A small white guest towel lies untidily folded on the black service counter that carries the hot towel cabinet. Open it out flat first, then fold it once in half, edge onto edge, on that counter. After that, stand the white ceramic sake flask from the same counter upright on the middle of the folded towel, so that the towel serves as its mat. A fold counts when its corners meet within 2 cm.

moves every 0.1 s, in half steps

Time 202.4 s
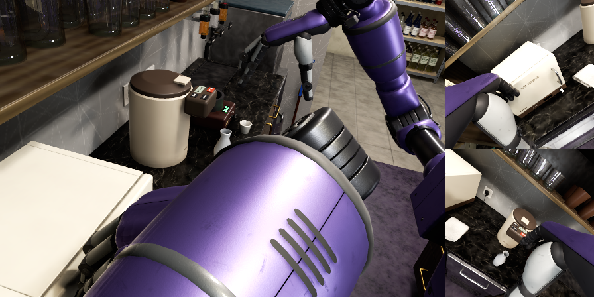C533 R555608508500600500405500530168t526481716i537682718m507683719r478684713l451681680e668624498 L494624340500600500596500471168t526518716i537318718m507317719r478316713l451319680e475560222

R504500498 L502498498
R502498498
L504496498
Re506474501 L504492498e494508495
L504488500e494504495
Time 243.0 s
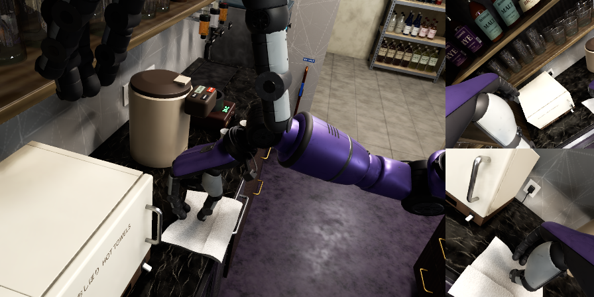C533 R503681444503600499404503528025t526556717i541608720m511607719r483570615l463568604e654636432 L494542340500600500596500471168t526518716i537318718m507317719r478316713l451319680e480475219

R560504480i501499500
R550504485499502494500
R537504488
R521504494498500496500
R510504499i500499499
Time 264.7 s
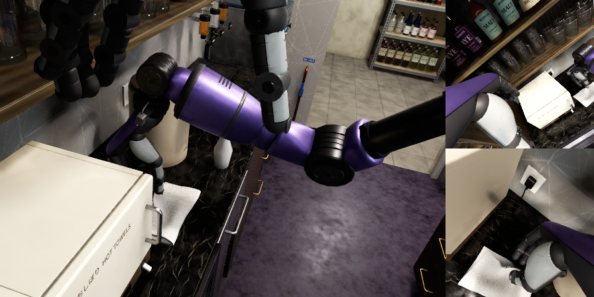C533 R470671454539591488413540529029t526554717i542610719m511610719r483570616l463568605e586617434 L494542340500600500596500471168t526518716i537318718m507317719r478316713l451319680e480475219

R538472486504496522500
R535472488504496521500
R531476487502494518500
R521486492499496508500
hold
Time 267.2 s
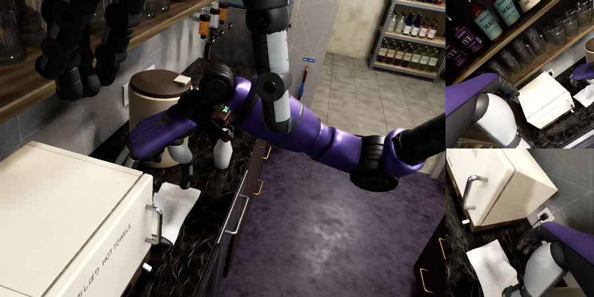C533 R476666451503599513403506477119t526509718i542655719m511655719r483570616l463568605e620627443 L494542340500600500596500471168t526518716i537318718m507317719r478316713l451319680e480475219

R506502501505472513500
R508502501505472511500
R508500499503472510500
R506502501503472510500
R506504503505472511500
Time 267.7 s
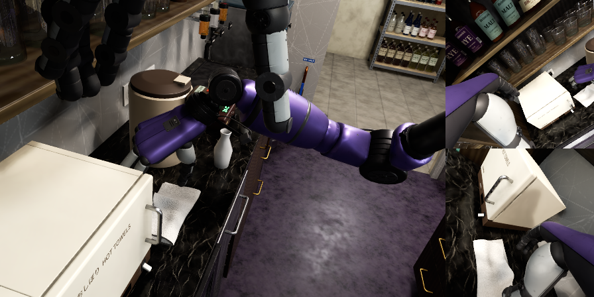C533 R476667451489598518413499451119t526509718i542655719m511655719r483570616l463568605e628625448 L494542340500600500596500471168t526518716i537318718m507317719r478316713l451319680e480475219

R508504503505474511500
R508504501503474510500
R508506501503472510500
R506506503505472511500
R506506503505472511500
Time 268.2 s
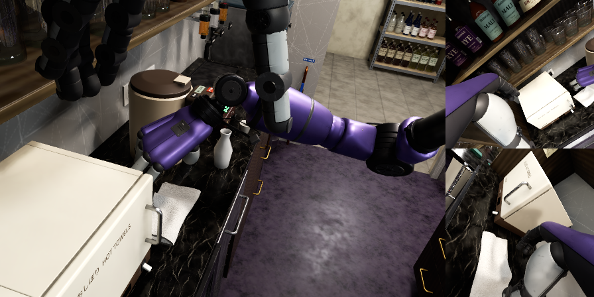C533 R476668452473595518430494429119t526509718i542655719m511655719r483570616l463568605e633622453 L494542340500600500596500471168t526518716i537318718m507317719r478316713l451319680e480475219

R508506503505472511500
R508506503505472511500
R508508501505472509500
R506510503505472509500e466496499
R506510503505474509500
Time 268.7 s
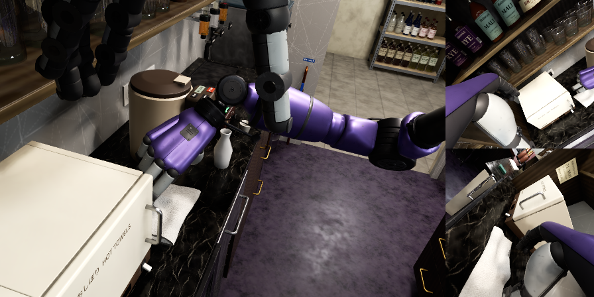C533 R476670452459590514454492412119t526509718i542655719m511655719r483570616l463568605e635619457 L494542340500600500596500471168t526518716i537318718m507317719r478316713l451319680e480475219

R506510501505474509500
R504508502504482504500
R504508502502492502500
R502520500
R502530498
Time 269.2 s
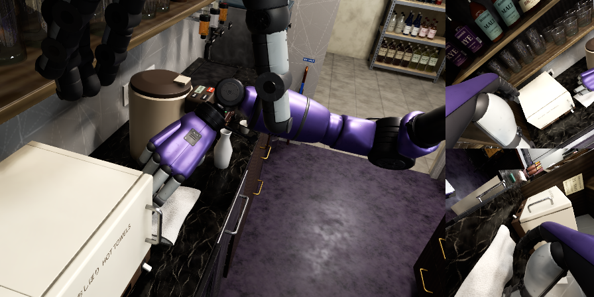C533 R476674452454588511465493407119t526509718i542655719m511655719r483570616l463568605e635619457 L494542340500600500596500471168t526518716i537318718m507317719r478316713l451319680e480475219

R502536498
R504534500
R504520498
R504506498500500500500
Rt501500500
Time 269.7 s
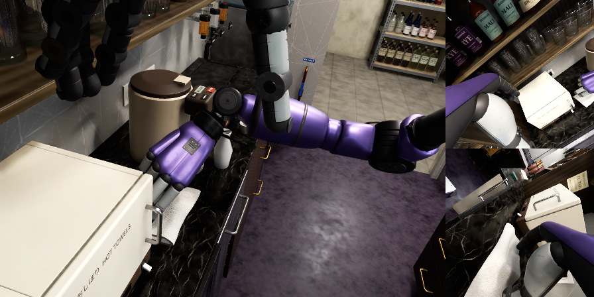C533 R476680452454588511465493407119t525509717i542655719m511655719r483570616l463568605e635620455 L494542340500600500596500471168t526518716i537318718m507317719r478316713l451319680e480475219

hold
Rt502497500i500503500m500503500
R502500498500502500500t503487500i500513500m500512500
R501500494t503485500i500514500m500511500
R499502494500502500500t503486500i500512499
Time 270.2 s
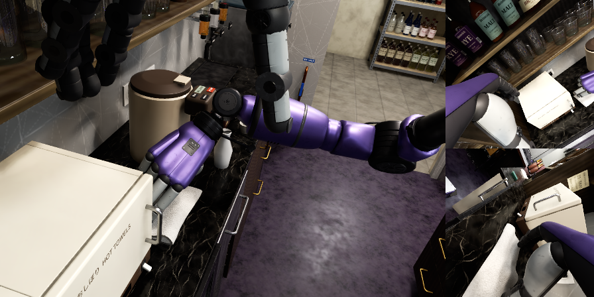C533 R475680451454588512464494407143t526497718i541668720m511666719r483570616l463568605e635621455 L494542340500600500596500471168t526518716i537318718m507317719r478316713l451319680e480475219

R499502494
R498500496500502500500t501498500i500501500
R500500496500502500500t501507501i500496501m500497500r500500498l500500498
R499500494t500512501i500494501m500495500r500500495l501500495
R499500492498502502500t501514501i500494501m500495500r500500495l502501495
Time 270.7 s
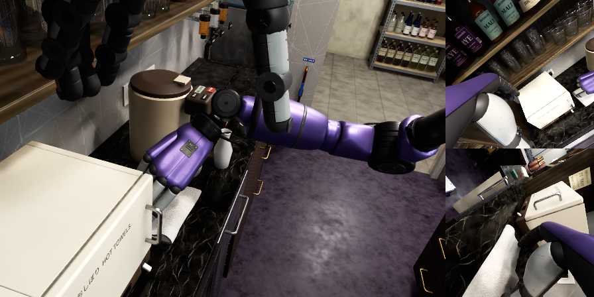C533 R474680450455588514463495407137t525500718i541667720m511662719r483570612l463568601e634621454 L494542340500600500596500471168t526518716i537318718m507317719r478316713l451319680e480475219

Rt501510501i500496501r500500495l502501496
Ri500496500m500498500r500501495l501501496
Rt501502500i500498500r500501495l500501496
Rt501499500r500501495l500501496
Rr499501496l500501497
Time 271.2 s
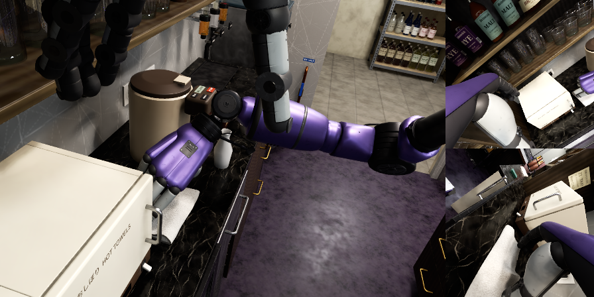C533 R474680450455588514462495408129t525505719i541663720m511660719r483571605l463571594e634621454 L494542340500600500596500471168t526518716i537318718m507317719r478316713l451319680e480475219

R502500500500500500500t501498500r499502499l500501499
R502500502502500500500t501495500i500503500m500504500r500501502l501500502
R503500506502500498500t501490499i500507499m500509500r500499507l501498507
R503500508502498498500t501487499i500509499m500512500r500499508l500499506
R503500506t501489499i501508499m500509500r499501506l499500505
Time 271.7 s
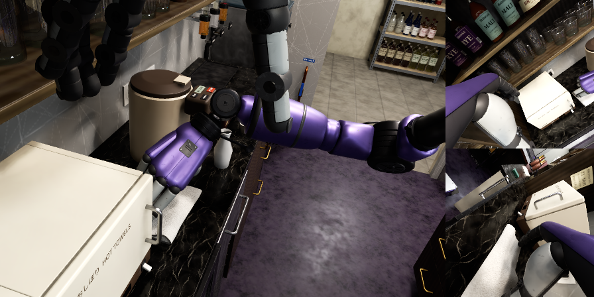C533 R475680451456588515463497407151t525493718i541671719m511671719r483571611l462570600e634620455 L494542340500600500596500471168t526518716i537318718m507317719r478316713l451319680e480475219

R504498504t501492500i501506500r500500504l500500503
R503498506500498502500t501495500r500500503
Rr500499502l501499502
R504500502500500500500l501499502
Rt500504501i500497501m500498500r500500499l501499500
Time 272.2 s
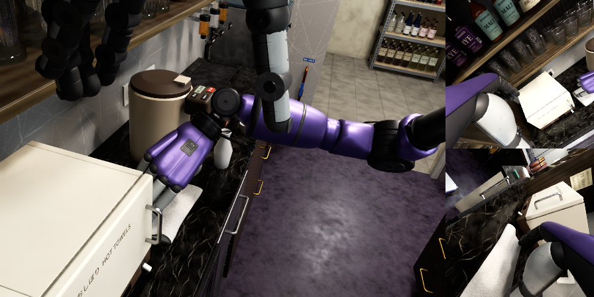C533 R475680452455588514464496407159t526488718i542675719m511673719r483570615l462569604e634620455 L494542340500600500596500471168t526518716i537318718m507317719r478316713l451319680e480475219

Rt501509502i500495501m500496500r500500495l501501496
R502496498t501510502i500494501m500495500l502501495
R502478498t501508501r500500495l502501496
R504460500500502500500t500506500i500497500m500497500r500501495l501501496
R506454501497510494500i500498500r500501495l500501496
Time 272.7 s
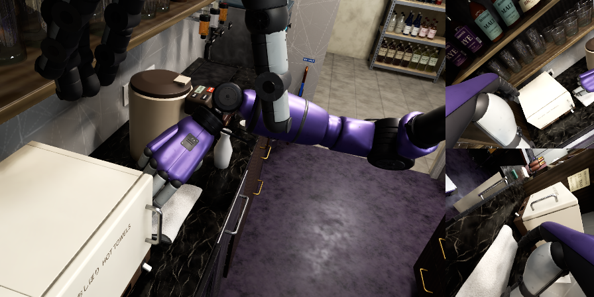C533 R475675452456588515462497408141t526500720i541668720m511667719r483571607l463570597e634619456 L494542340500600500596500471168t526518716i537318718m507317719r478316713l451319680e480475219

R510460501493520489500t500503500i500498500m500497500r500501495l500501496
R512466501491526487500t500494498i500501499r500499509l500498508
R514470501491526487500t500496498i500499499m500499500
R514472501491526487500t500498499i500499499
R514474501491528485500t500499500i500501500m500499500
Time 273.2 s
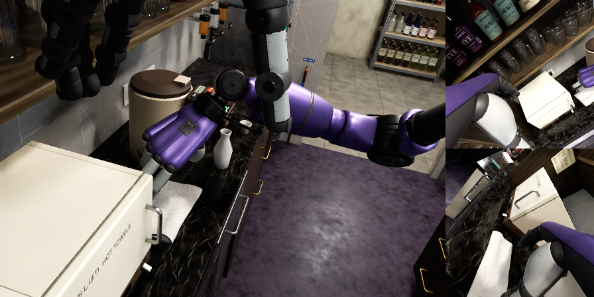C533 R479667453472595516440496420142t526498718i541667719m511665719r483570615l463569604e635618458 L494542340500600500596500471168t526518716i537318718m507317719r478316713l451319680e480475219

R514476501491526485500t500501500i500499500m501500500
R510482501495516491500t500502500m500499500
Rt500506501i500496501m500497500r500501497l501500497
Rt500510501i500495501m500495500r500500495l501501495
R502496498500500500500t500499500i500499500m500501500r500500501l500500501 L502498498
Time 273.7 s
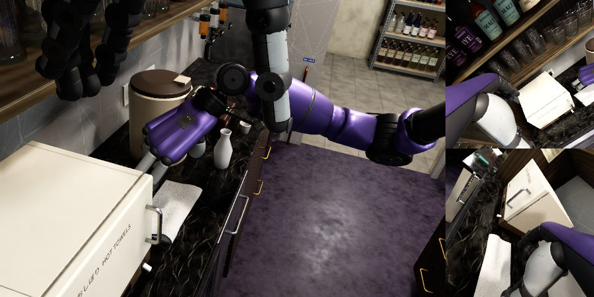C533 R481664453479597516431497427130t526505719i541663720m511661719r483570612l463569600e634617459 L494542340500600500596500471168t526519716i537318718m507317719r478316713l451319680e480475219

R504492498498506498500
R508486501497514494500t500494499
R512486501495518489500
R510484501493520489500
R508488501497514494500
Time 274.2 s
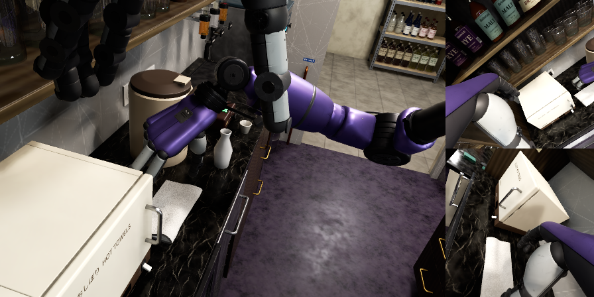C533 R483661453489598514421500438139t526499718i541664720m511665719r483570615l462569604e632617459 L494542340500600500596500471168t526518716i537318718m507317719r478316713l451319680e480475219

hold
hold
R502500500500498500500
R502498500
Rt500501500m500498500
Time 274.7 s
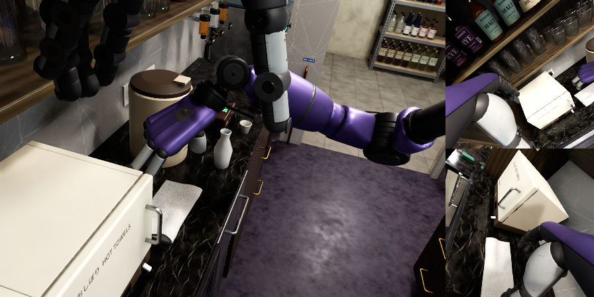C533 R483661453489598514421500438139t526499718i541664720m511665719r483570615l462569604e632617459 L493542340500600500596500471168t526518716i537318718m507317719r478316713l451319680e480475219

R510494499498512500500t500509500i500492500m500490500
R518488500494526501500t500511500i500490500m500488500
R524486498494534503500t500511500i500490500m500488500 L506498499
R526486499494534501500t500511500i500490500m500488500
R524488498494534501500t500510500i500490500m500488500
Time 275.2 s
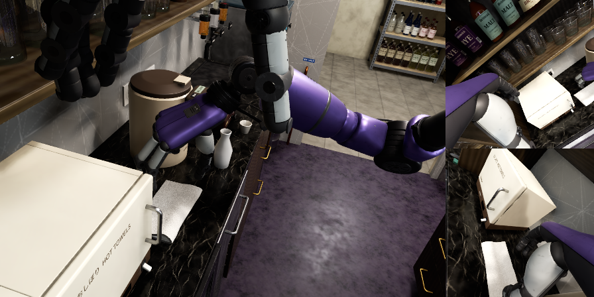C533 R488658453491599511408495462106t526515718i541649720m511646719r483570615l462569604e639621455 L494542340500600500596500471168t526519716i537318718m507317719r478316713l451319680e480475219

R522488500494534501500t500510500i500489500m500488500
R524488500494534499500t500509500i500489500m500488500e491524467
R524486498494532499500t500510500i500488500m500488500e485526466
R526488497494532499500t500509500i500488500m500488500
R526488499494534499500t500510500i500488500m500495500
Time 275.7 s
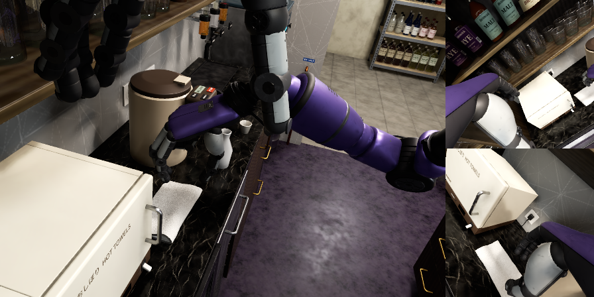C533 R494655453491599506401491495072t526530718i541630720m511626719r483570615l462569604e647628446 L494542340500600500596500471168t526518716i537318718m507317719r478316713l451319680e480475219

R526484503494534497500t500510500i500494500m500496500
R528484503494532497500t500500499
R528484505494532497500t500502499i500496499m500496499r499500498l501500498
R530488505494534497500t500504500i500498500m500499500r499500500l501500500
R527488509494534497500t500503500i500498499m500499499
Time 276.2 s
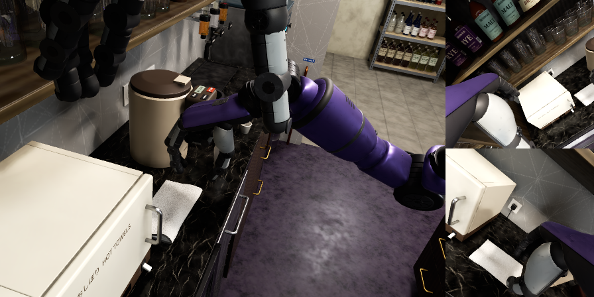C533 R501651454491600501405491529059t527538717i541623719m511623719r482570615l463569604e651634436 L494542340500600500596500471168t526518716i537318718m507317719r478316713l451319680e480475219

R525488511494534497500t500500501i500501500m500501500r500500501
R525488513496534500500t499500500i501500500
R527490515500534500500t500505499i500498500m500499500r500500498l500500498
R526490517502532500500t500502500i500501500m500501500r500500501l501500500
R524488519502532502500t500501500i500501500r500500501l500500501
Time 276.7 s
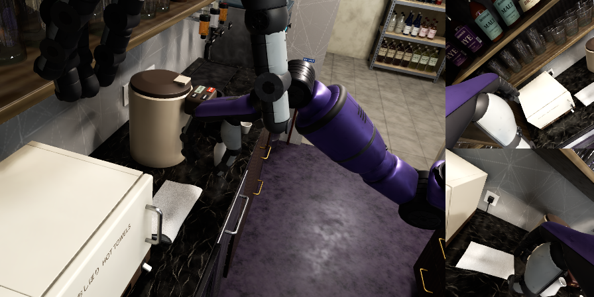C533 R508647459488599501420489559057t526540717i542623719m511624719r483570615l463569604e651639425 L494542340500600500596500471168t526518716i537318718m507317719r478316713l451319680e480475219

R528490525502534500500
R529490529502534500500
R533488533502534502500l501500500
R533488533502534502500
R533488533504534500500
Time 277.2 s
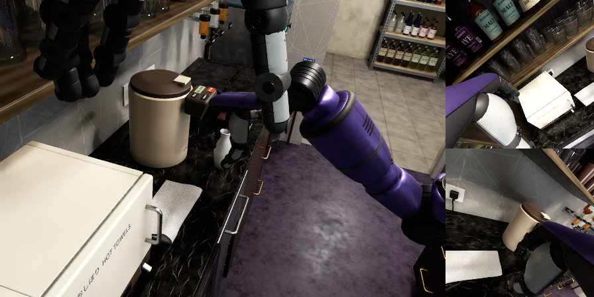C533 R516644468484599506444486582058t526540717i542624719m511624719r483570616l463569604e650643415 L494542340500600500596500471168t526518716i537318718m507317719r478316713l451319680e480475219

R531488533502536500500
R533488535502536502500
R532488537502534502500
R532488541502534500500
R530490543502536500500
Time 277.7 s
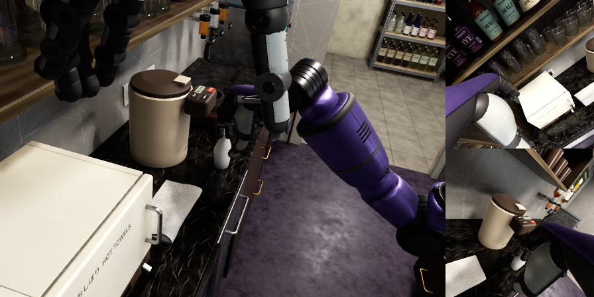C533 R524641479483598512475484596058t526540717i542624719m511624719r483570616l463569604e644646408 L494542340500600500596500471168t526518716i537318718m507317719r478316713l451319680e480475219

R521492546502534500500
R515496550504530500500
R509498553504526500500
R505500555504524500500e444488520
R500504560504522498500e443484526
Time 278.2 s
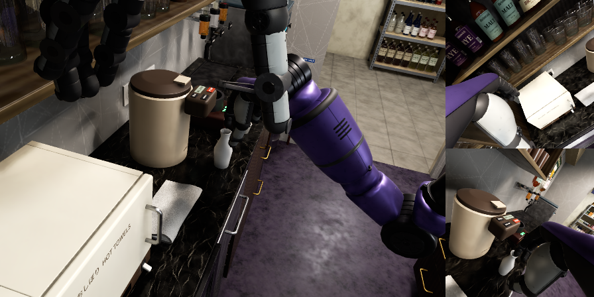C533 R527641494485597518502482598058t526540717i542624719m511624719r483570616l463569604e634645407 L494542340500600500596500471168t526518716i537318718m507317719r478316713l451319680e480475219

R495506568504522498500e441484528
R493506572504522500500
R495506572506520501500
R497502550506514501500
hold
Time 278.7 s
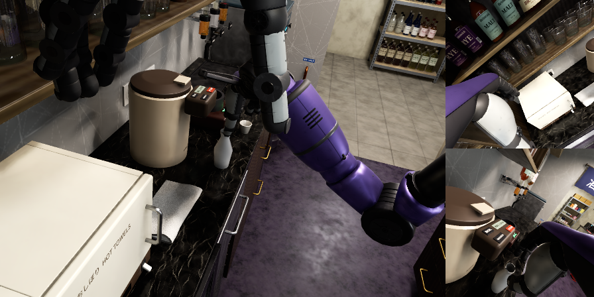C533 R525643511488597521519481596058t526540717i542624719m511625719r483570616l463569604e624642413 L493542340500600500596500471168t526518716i537318718m507317719r478316713l451319680e480475219

R502496500
hold
hold
hold
R502500500
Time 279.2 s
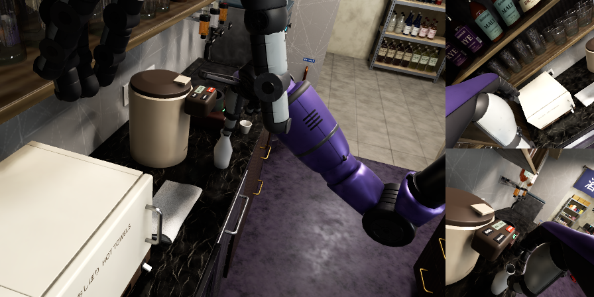C533 R525642510488597523518479596058t526540717i542624719m511625719r483570616l463569604e624642412 L493542340500600500596500471168t526518716i537318718m507317719r478316713l451319680e480475219

R502502500
hold
hold
hold
R500520504
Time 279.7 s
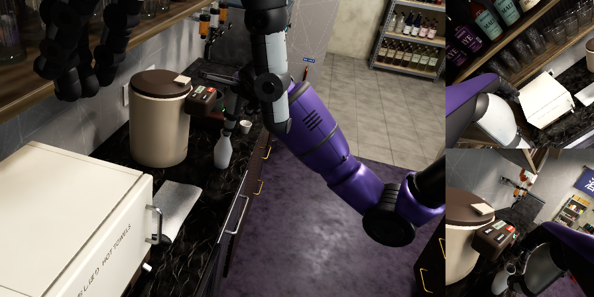C533 R525643511488597523518479596058t526540717i542624719m511625719r483570616l463569604e624642412 L494542340500600500596500471168t526518716i537318718m507317719r478316713l451319680e480475219

R495540506
R495550508e492498499
R497546510e494498501
R497542510e490498501
R497538508e488498501
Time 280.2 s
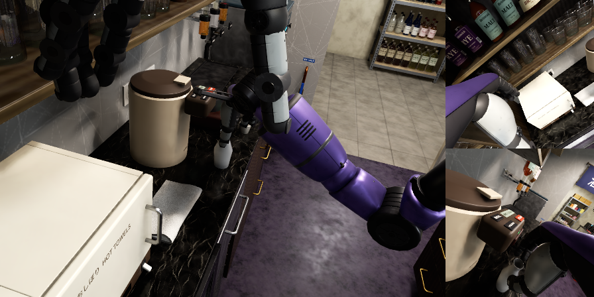C533 R523656513489597523518480596058t526540717i542624719m511625719r483570616l463569604e627643410 L494542340500600500596500471168t526518716i537318718m507317719r478316713l451319680e480475219

R500522504
hold
hold
hold
hold
R502500500
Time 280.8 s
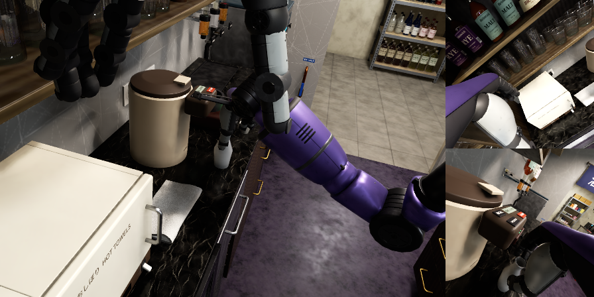C533 R523658514488597523518479596058t526540717i542624719m511625719r483570616l463569604e628643410 L494542340500600500596500471168t526518716i537318718m507317719r478316713l451319680e480475219

Rt500504500i500496500m500496500
hold
Rt500504500i500495500m500496500
Rt500503500i500496500m500496500
Rt500503500i500496500m500496500
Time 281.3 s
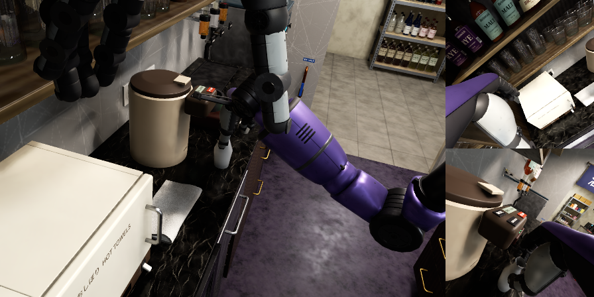C533 R523658514488597523518479596048t527544717i542618719m511619719r483570616l463569604e628643410 L494542340500600500596500471168t526518716i537318718m507317719r478316713l451319680e480475219

Rt500503500i500495500m500496500
Rt500503500i500495500m500496500
Rt500503500i500495500m500496500
Rt499504500i500495500m500496500
Rt499504500i500495500m500496500
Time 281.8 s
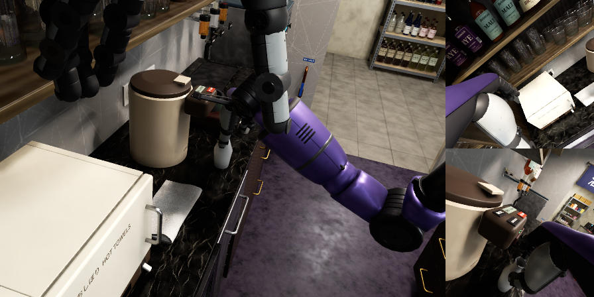C533 R523658514488597523518479596036t527549717i542610719m511613719r483570616l463569604e628643410 L494542340500600500596500471168t526518716i537318718m507317719r478316713l451319680e480475219

Rt500504500i500495500m500496500
Rt500504500i500495500m500496500
Rt500504500i500495500m500496500
Rt500504500i500495500m500496500
Rt500499500i500495500m500496500
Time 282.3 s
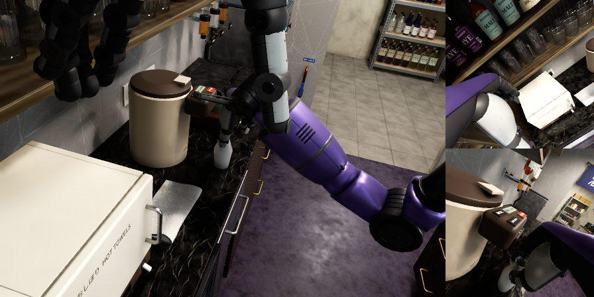C533 R523658514488597523518479596024t526554718i542603720m511606719r483570616l463569604e628643410 L494542340500600500596500471168t526518716i537318718m507317719r478316713l451319680e480475219

Ri499500500m500496500
Rt500505499i499498499m500499500r500500499l500500499
Rt501513497i499496498m500498498r500501495l500500496
Rt501514497i499494498m500497498r500500495l501501495
Rr500500495l502501496
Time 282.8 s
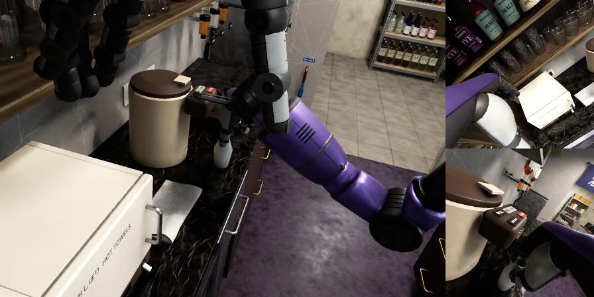C533 R523658514488597523518479596021t527556717i542602719m511605719r483571612l463569601e628643410 L494542340500600500596500471168t526518716i537318718m507317719r478316713l451319680e480475219

Rm500495498r500501495l502501496
Rr500501495l501501496
Rr500501495l500501496
Rt500512497i499494498r500501495l500501496
Rr499501495l500501496
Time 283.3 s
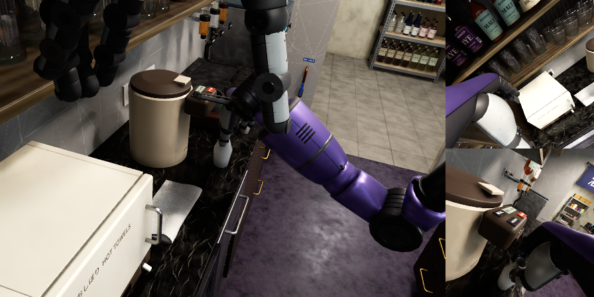C533 R523658514488597523518479596020t527556717i541601719m511605719r483571604l463571594e628643410 L494542340500600500596500471168t526518716i537318718m507317719r478316713l451319680e480475219

Rm499494498r499501495l500501496
Rr499502496l500501497
Rt501513497l500501498
Rr500503498
hold
